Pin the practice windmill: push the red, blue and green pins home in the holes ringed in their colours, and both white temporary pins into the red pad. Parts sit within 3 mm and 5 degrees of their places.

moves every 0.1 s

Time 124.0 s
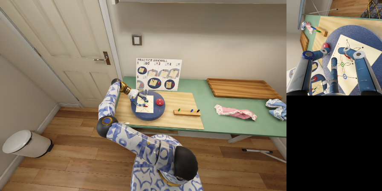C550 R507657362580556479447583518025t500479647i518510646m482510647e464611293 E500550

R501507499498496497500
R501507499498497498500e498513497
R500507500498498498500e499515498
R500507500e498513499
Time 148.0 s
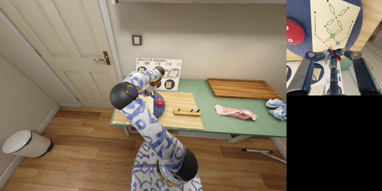C550 R510652379473596513412471538010t500488644i512505644m488506645e488567302 E500550

R502499508503501507500
R502500508502501507500
R502500508502501507500
R502500508502501506500
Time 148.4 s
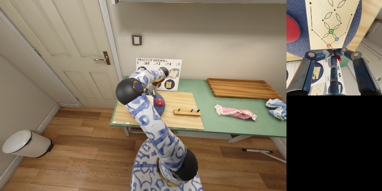C550 R511652382464592516416461538010t500488644i512505644m488506645e492566306 E500550

R502500507502500505500
R501500506502500505500
R502499506502501505500
R502500505
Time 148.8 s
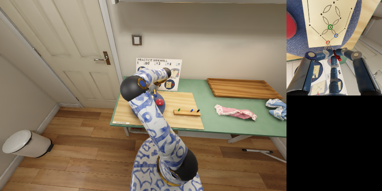C550 R511652385458589519419454538010t500488644i512505644m488506645e495566309 E500550

R501500505501500503500
R501500504
R502499502501500501500
R500500501
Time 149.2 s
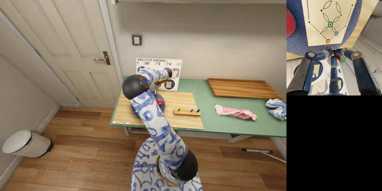C550 R512652386456588519420452537010t500488644i512505644m488506645e497566311 E500550

R500500501
hold
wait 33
R499500500
R499501500
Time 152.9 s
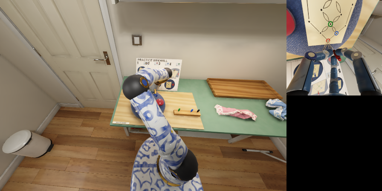C550 R512652387456588520420452537010t500488644i512505644m488506645e497566311 E500550

R500502500
R500503500
R499505500
R499505499
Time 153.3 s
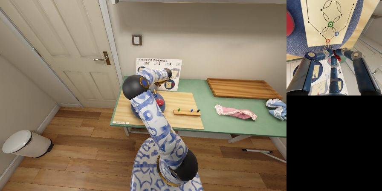C550 R511654387456588520420452537010t500488644i512505644m488506645e497567312 E500550

R500505500
R500505500
R500505500
R500505500
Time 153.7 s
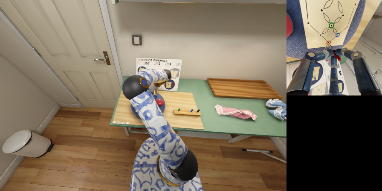C550 R511656387456588520420452537010t500488644i512505644m488506645e497568312 E500550

R501505500
R501504500
R500503500
R500502500
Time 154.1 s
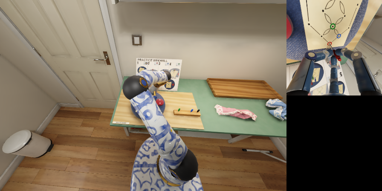C550 R511658387456588520420452537010t500488644i512505644m488506645e496569313 E500550

hold
hold
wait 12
R500500500
R499501500
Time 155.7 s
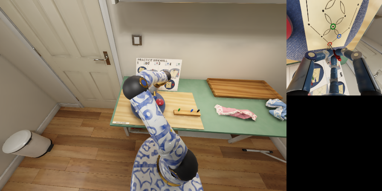C550 R511658387456588520420452537010t500488644i512505644m488506645e496569313 E500550

R499501501
R499501501
R500501501
R500501501
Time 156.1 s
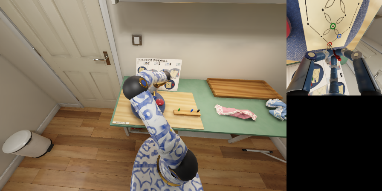C550 R511659387456588520420452537010t500488644i512505644m488506645e496569313 E500550

R500501501
R500501501
R500501500
R500501500
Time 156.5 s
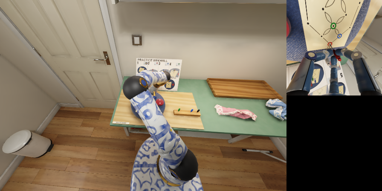C550 R511660388456588520420452537010t500488644i512505644m488506645e496570314 E500550

R500501500
R500501500
hold
R500501500
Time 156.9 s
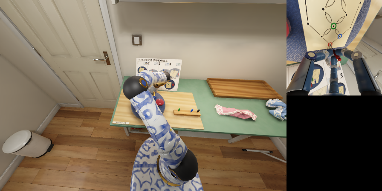C550 R511660388456588520420452537010t500488644i512505644m488506645e496570314 E500550

hold
R500501500
R499501499t500501500i496499499m504499498
R499502500e497503501
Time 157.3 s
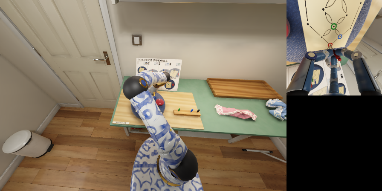C550 R511661388456588520420452537009t500488644i512505644m488505645e496570314 E500550

Re497504501
hold
Rm504499499
hold
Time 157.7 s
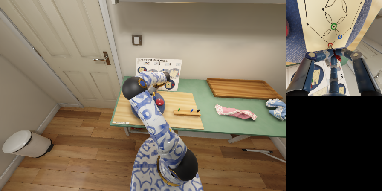C550 R511661388456588520420452537008t500489644i512505645m488505645e495571314 E500550

hold
hold
hold
hold
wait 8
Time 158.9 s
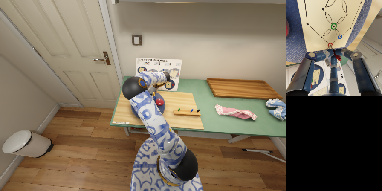C550 R511661388456588520420452537008t500489644i512505645m489505645e496571314 E500550

hold
hold
hold
hold
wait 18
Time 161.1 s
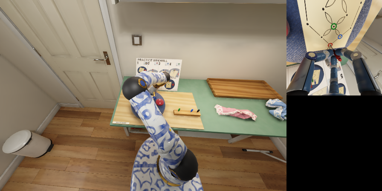C550 R511661388456588520420452537008t500489644i512505645m489505645e496571314 E500550

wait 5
R501501500
R501501499
R501501499
R501501499
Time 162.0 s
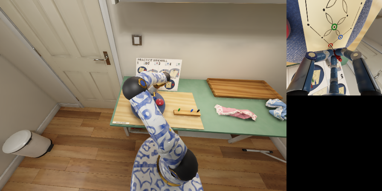C550 R511661387456588520420452537008t500489644i512505645m489505645e496571314 E500550

R501502498
Rt500501500i496499499m503499499
R500501499
hold
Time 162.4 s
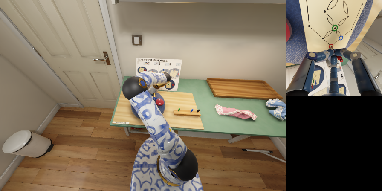C550 R511662387456588520420452537006t500489644i510505644m490504645e496571314 E500550

R500502500
R500502500
R500501500m503500499
R500501500t500502500i497500499m504500499
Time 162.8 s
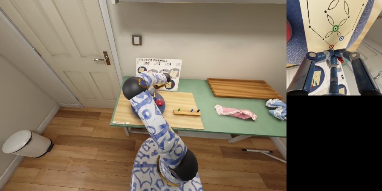C550 R511662387456588520420452537003t500490644i508504644m491504644e496571315 E500550

Rm503500499
R499501500
R499501500i498499499m503499499
R500501500t500501499i498499499
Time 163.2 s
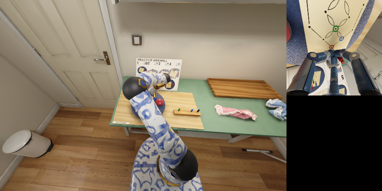C550 R511663387456588520420452537001t500491645i507504644m492503644e496572315 E500550

hold
Rt500501500i499500500m501501500
Rt500499501i501501501m499501501
hold
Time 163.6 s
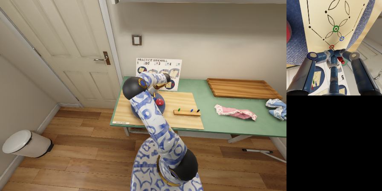C550 R511663387456588520420452537001t500490645i507504644m493503644e496572315 E500550

Rt500497502i503502503m496503503
Ri504503503m496504503
Rt500498501i503502502m496504503
Rm497503502
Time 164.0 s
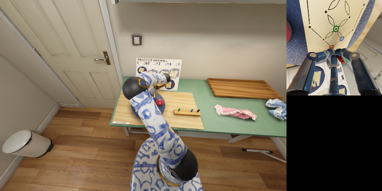C550 R511663387456588520420452537009t500488647i511506647m489506647e496572315 E500550

hold
hold
Rm501501500
Ri499500500
Rm502501499
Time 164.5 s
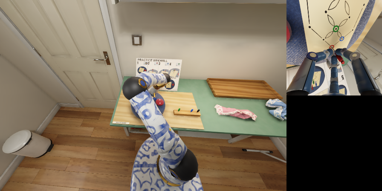C550 R511663387456588520420452537011t500487647i511506647m487507648e496572315 E500550

Rm502500499
Rt500499500i500501499m501501499
Rt500493500i506505499m495504499
Rt500492500i508506499m493505499
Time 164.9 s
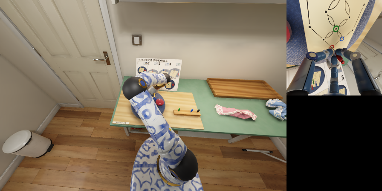C550 R511663387456588520420452537014t500485647i512507646m487508647e496572315 E500550

hold
Ri503501501m497501500
Rm500499500
hold
hold
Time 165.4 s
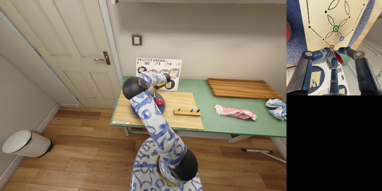C550 R511663387456588520420452537026t500479647i518511647m482511646e496572315 E500550

R500499501499500499500
R499498501498500497500
R498497501498500495500
R497496501498500494500
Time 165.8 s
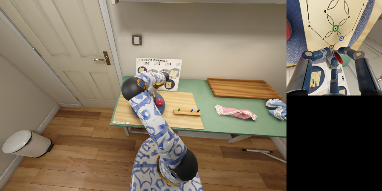C550 R511662387460590518419456538026t500479647i518510647m482511646e494572314 E500550

R497496501497500493500
R496497501496500492500
R496496502496500492500
R496496502496500491500
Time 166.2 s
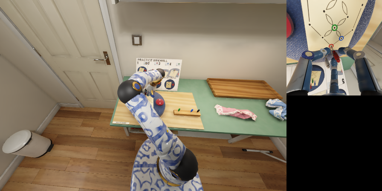C550 R510661388470594513414467540026t500479647i518510647m482511646e491574312 E500550

R497497501496500490500
R498498501496499490500
R498499501496497491500
R499500501496495491500
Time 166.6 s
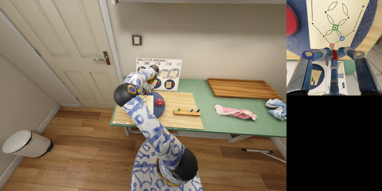C550 R509660388484598506410483540026t500479647i518510647m482511646e487577311 E500550

R499500500497494491500
R499500500497492492500
R499499501497490493500
R500500501498488494500
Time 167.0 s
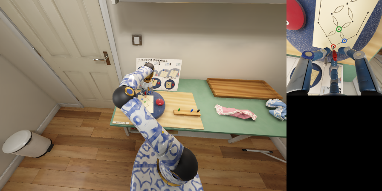C550 R509660388496600500404496529026t500479647i518510647m482511646e485581311 E500550

R499500500499487495500
R499500500500486497500
R500500500500486498500
R501499499500486499500
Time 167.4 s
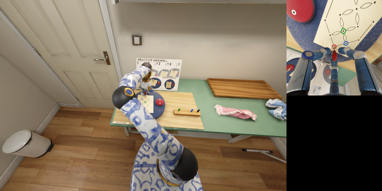C550 R508660388501600499400501509026t500479647i518510647m482511646e484581311 E500550

R500499499500486500500
R500500500500486500500
R500500500500486500500
R500500500500486500500e500499500
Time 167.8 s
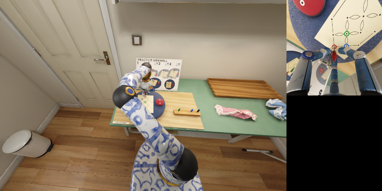C550 R508660388501600500401501487026t500479647i518510647m482511646e485580311 E500550

R501500500500487500500
R500500500500488500500
R500499500500489500500
R500499500500491500500
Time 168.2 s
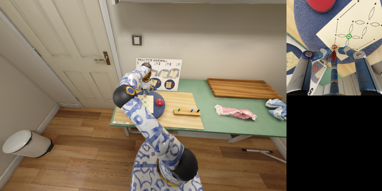C550 R508660388501600500405501469026t500479647i518510647m482511646e486579311 E500550

R500500500500493500500
R500500500500495500500
R500499500500497500500
hold
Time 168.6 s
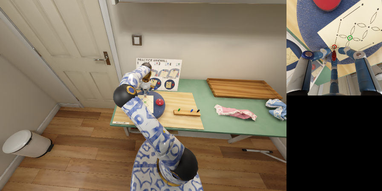C550 R508660388501600500408501461026t500479647i518510647m482511646e486579311 E500550

hold
R500500499
Rt500503500i497498500m502499500
Rt500505500i495497500m504498500
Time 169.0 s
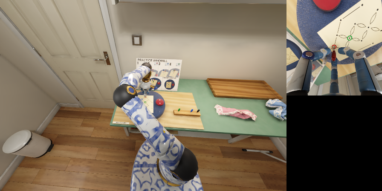C550 R508660387501600500408501461023t500481647i517510647m483510646e486578311 E500550

R500500500t500505500i495497500m504498500
Rt500505500i495497500m504498500
Rt500505500i495497500m504497500
Rt500505500i495497500m504497500
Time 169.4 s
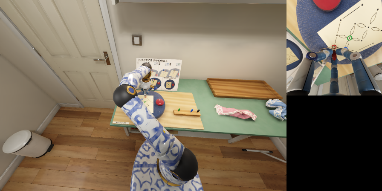C550 R508660387501600500408501461011t500487647i511506647m487507647e486579311 E500550

Rt500505500i495497500m504497500
Rt500502499i496498498m503499499
Rt500505497i492496495m507496496
Ri492495494m507496495
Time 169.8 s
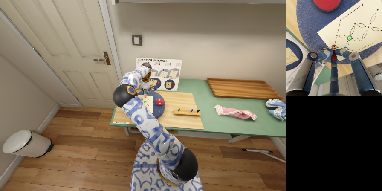C550 R508660387501600500408501461008t500488647i510506647m488507647e486579311 E500550

Ri493496495
Rt500505497i493496496
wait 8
R500501500
R501501499
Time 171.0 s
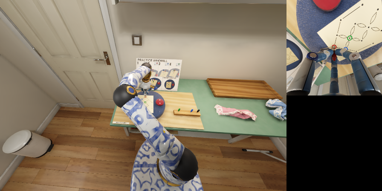C550 R508661387502600500408501461008t500489646i510505647m489507646e486579311 E500550

R501501499
R500501500
R500501500500499500500
hold
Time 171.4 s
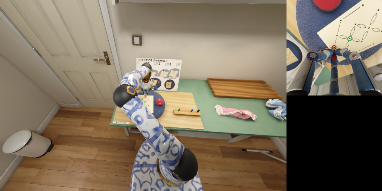C550 R508661387501600500408501460008t500489646i510505647m489507646e486579311 E500550

hold
R500501500
hold
hold
hold
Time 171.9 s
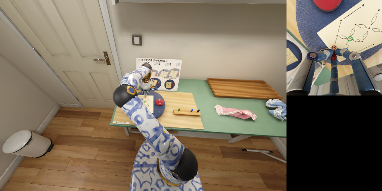C550 R508661387501600500408501460008t500489646i510505647m489507646e486579311 E500550

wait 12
R500501500
hold
hold
R500501500
hold
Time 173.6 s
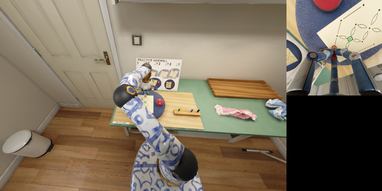C550 R508662387501600500408501460008t500489646i510505647m489507646e486579311 E500550

R500501500
R500501500
R500502500
Rm505496497
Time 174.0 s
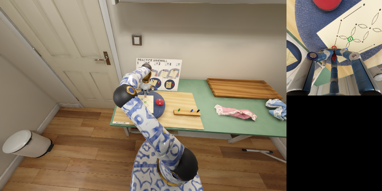C550 R508662387501600500408501460008t500489646i510505647m489507646e486579311 E500550

hold
R500501500
R500502500
R500502500
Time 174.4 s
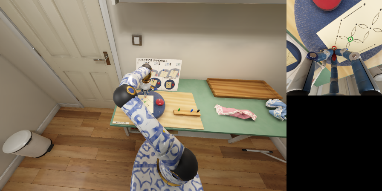C550 R508663387501600500408501460008t500489646i510505647m488506646e486579312 E500550

R500502500
R500502500
R500502500
hold
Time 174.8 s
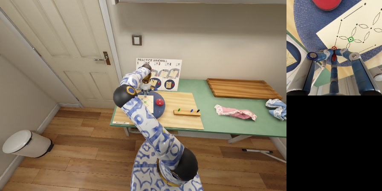C550 R508663387501600500408501460008t500488646i510505647m488506646e486580312 E500550

R500501500
hold
R500502500
hold
R500502500
